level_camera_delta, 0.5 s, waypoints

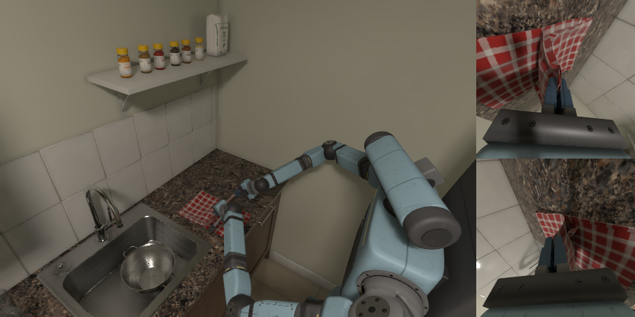R 49 897 1041, -64 66 39, 57 75 -34, 3. L -51 898 896, -42 68 61, -61 -70 36, 3. Camera 1921, 3 54 84, 100 -6 0

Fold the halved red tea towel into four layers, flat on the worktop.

R536544479504500507498 L534542481499500500497
